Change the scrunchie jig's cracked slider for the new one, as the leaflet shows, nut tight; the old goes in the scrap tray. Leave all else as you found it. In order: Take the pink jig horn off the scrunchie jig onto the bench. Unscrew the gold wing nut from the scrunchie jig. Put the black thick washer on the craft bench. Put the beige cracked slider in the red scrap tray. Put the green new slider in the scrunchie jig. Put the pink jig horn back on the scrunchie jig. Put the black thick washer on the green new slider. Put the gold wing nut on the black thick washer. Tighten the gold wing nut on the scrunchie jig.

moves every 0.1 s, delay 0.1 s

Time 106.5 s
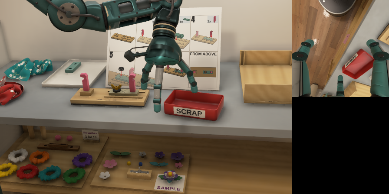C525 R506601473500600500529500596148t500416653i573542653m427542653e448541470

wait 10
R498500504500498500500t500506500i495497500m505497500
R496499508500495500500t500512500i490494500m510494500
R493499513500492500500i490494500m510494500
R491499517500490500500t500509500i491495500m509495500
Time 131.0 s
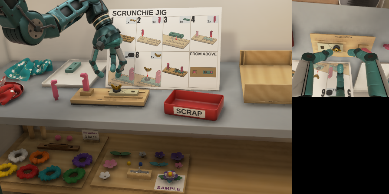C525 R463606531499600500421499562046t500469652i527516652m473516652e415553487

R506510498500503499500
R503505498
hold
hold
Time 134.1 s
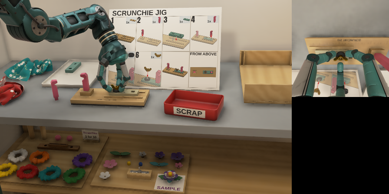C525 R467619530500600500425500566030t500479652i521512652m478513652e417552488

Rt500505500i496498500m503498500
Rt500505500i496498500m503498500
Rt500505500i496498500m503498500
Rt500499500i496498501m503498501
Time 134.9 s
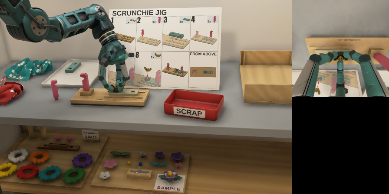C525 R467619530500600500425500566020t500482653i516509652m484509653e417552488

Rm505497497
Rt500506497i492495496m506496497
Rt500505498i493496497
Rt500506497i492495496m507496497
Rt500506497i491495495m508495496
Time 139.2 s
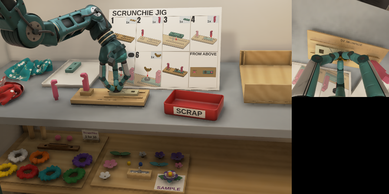C525 R466619530500600500410500544013t500487652i512507652m485509652e414555483

R500500500500485500500t500503499i496498498m504498498
R500500500500485500500
R500500501501485500500
R500500501501485500500
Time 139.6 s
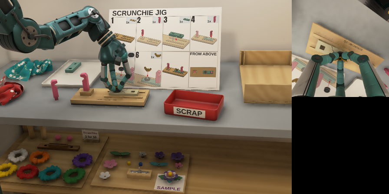C525 R467619530500600500402500522012t500486652i512507651m486508652e412556480

R500500500500484500500
R500500500500484500500t500504498i495497497m505497497
R500500500500485500500t500503498i496498498m504498498
R500500500500485500500
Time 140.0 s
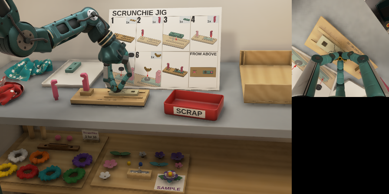C525 R467619530500600500400500498012t500486652i512507651m486508652e410558476

R500500500500485500500
R500500500501485500500t500503499
R500500500501487500500
R500500500500492500500
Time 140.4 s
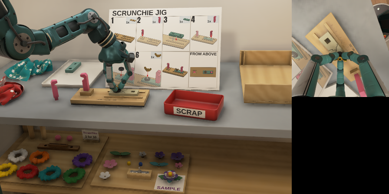C525 R467619530500600500403500475012t500486652i511507651m485508652e409559474

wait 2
Ri497498498
Rt500500499i500500499m502499499
Rt500496500i504502500m499501500
Rt500494501i506503502m497502501
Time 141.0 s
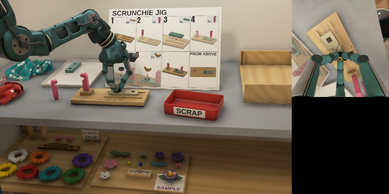C525 R467619530500600500405500469012t500486652i511507651m485508652e409559473

Rt500494501
Rt500495501i504502501
Rt500498500
hold
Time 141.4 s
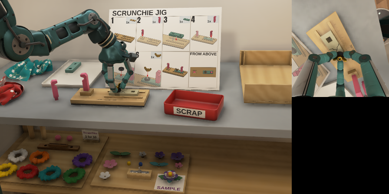C525 R467619530500600500405500469022t500480652i516509653m483510652e409559473

Rt500501500
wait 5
R500500500500503500500
R500500500500514500500
R500500501500525500500
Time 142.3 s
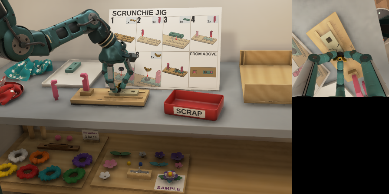C525 R467619530500600500405500470024t500480653i517510652m482510653e409559473

R500500501500529500500
R501500501499530500500
R501500501499530500500
R500500501500531500500
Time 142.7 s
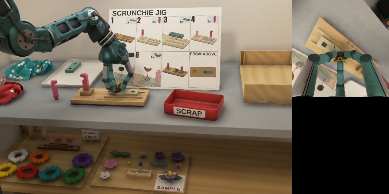C525 R467619530500600500401500511024t500480653i518510652m482510653e411557478

R500500501500531500500
R500499502500530500500
R500499502500530500500i498499500
R500499502500530501500i497498499
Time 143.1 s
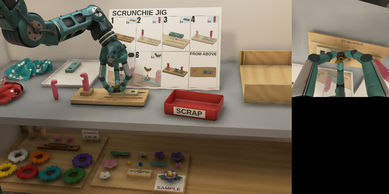C525 R467619530500600501416500555025t500480653i520511653m482510653e415553485

R500499502500530501500i496498499
R501499501500530501500i495497498
R501500500500531501500
R500500500500531500500
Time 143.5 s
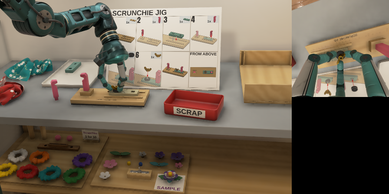C525 R467619530500600501450499586024t500480653i518510653m482510653e421548492

R500500500500530500500i500500499
R500499500500530501500i502501501
R500499499500530501500i502501501m502499499
R500500499500530500500
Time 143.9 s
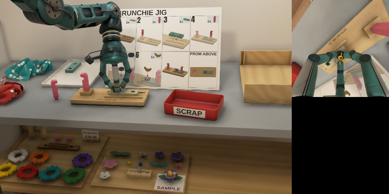C525 R467619531500600501494499600024t500480653i516509652m481511653e427542498

R500500499500530500500
R500499500500530501500m502499499
R500499500500530501500m502499499
R500500500500530500500m501500500
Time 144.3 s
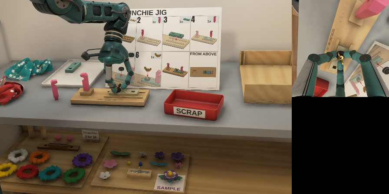C525 R467619530500600501539499592023t500480653i517510652m482510652e434536500

R500500499500530500500
R500499500500531500500m499500501
R500500500501531500500m499500500
R500500501501530500500
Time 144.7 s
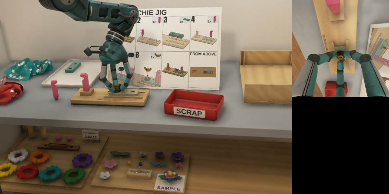C525 R467619530501600500577500564023t500479653i517510652m483510652e438535498

R500500501500527500500
R500500501500516500500t500501499
hold
Rt500502499
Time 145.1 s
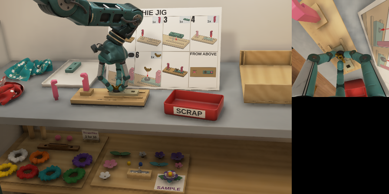C525 R467619530501600500595499532024t500479653i517510652m483510652e438538494

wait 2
Rt500502499
hold
Rt500503499
hold
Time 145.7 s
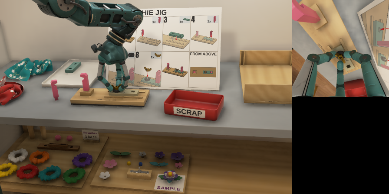C525 R467619530501600500595499532024t500479652i517510652m482510652e438538494

hold
Rt500501500i497498500m502499500
Rt500500499i496497500m504498500
Rt500500499
Rt500500499i495497500m504498500
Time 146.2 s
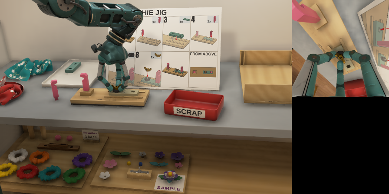C525 R467619530501600500595499532022t500479653i515509653m484509652e438538494

Rt500500501i495497500m504498500
Rt500500501i495497499m504498500
Rt500501500i494496499m504498500
Rt500501499i493496499m500500499
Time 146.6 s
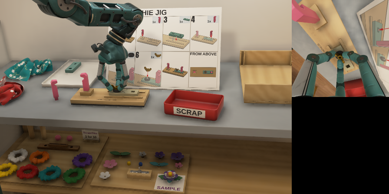C525 R467618530501600500595499532018t500477653i513507654m487507653e438538494

Rt500504498i496498498m503498498
R499501499t500508497i492496495m507496496
Rt500510496i490494493m510494495
Ri490494494
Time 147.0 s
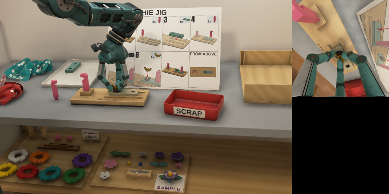C525 R467618530501600501595499532017t500477653i512507654m487507653e438538494

hold
R500500500t500505498
hold
hold
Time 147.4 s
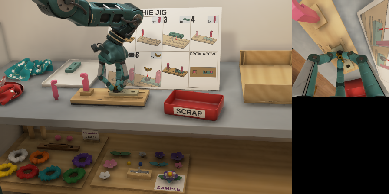C525 R467618530501600500595499532014t500482651i512507653m488507653e438538494

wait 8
R499500500501500500500
hold
hold
hold
